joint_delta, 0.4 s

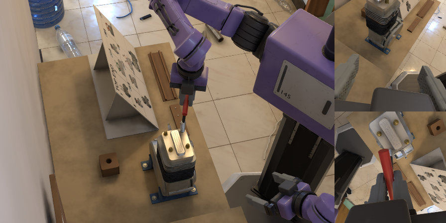R joints 127 69 81 127 70 129 158, 363 -242 449, -1 0 -100, 57 -82 0, 13. L joints 107 65 70 124 -27 -53 -47, 394 63 365, -10 -80 -59, -99 13 0, 94. Torso joints 824. Base. Camera 1100 269 1592, -47 -37 -80, -66 75 5

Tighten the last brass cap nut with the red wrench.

R506501501502499500477492 L500500500500501500500500 B500500500
